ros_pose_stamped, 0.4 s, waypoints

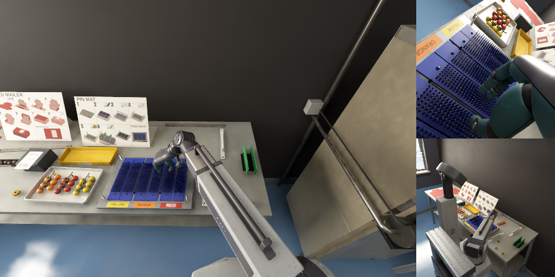R 520 393 111, 2 0 -100, 0 100 0, 34, tips 15 23 122, 23 72 123, 6 73 123, -9 31 78, -18 32 70. Base. Head 1 46. Camera 35 172 832, 70 2 -72, 3 -100 0
pose: {position: {x: 0.5201, y: 0.3927, z: 0.1114}, orientation: {x: -0.002, y: 1.000, z: 0.002, w: 0.010}}
gripper: {position: 0.0340}
thumb: {thumb_x: 0.0151, thumb_y: 0.0234, thumb_z: 0.1217}
index: {index_x: 0.0235, index_y: 0.0722, index_z: 0.1228}
middle: {middle_x: 0.0061, middle_y: 0.0725, middle_z: 0.1230}
ring: {ring_x: -0.0087, ring_y: 0.0312, ring_z: 0.0782}
little: {little_x: -0.0180, little_y: 0.0318, little_z: 0.0702}
base: {forward: 0.0000, left: 0.0000, turn_left: 0.000}
head: {pan: 0.025, tilt: 0.800}

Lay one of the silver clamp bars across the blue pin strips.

pose: {position: {x: 0.5200, y: 0.3932, z: 0.1113}, orientation: {x: -0.002, y: 1.000, z: 0.002, w: 0.010}}
gripper: {position: 0.0342}
thumb: {thumb_x: 0.0154, thumb_y: 0.0229, thumb_z: 0.1225}
index: {index_x: 0.0232, index_y: 0.0723, index_z: 0.1234}
middle: {middle_x: 0.0069, middle_y: 0.0725, middle_z: 0.1226}
ring: {ring_x: -0.0087, ring_y: 0.0311, ring_z: 0.0777}
little: {little_x: -0.0174, little_y: 0.0320, little_z: 0.0706}
base: {forward: -0.0059, left: 0.0709, turn_left: 0.000}
head: {pan: 0.027, tilt: 0.800}
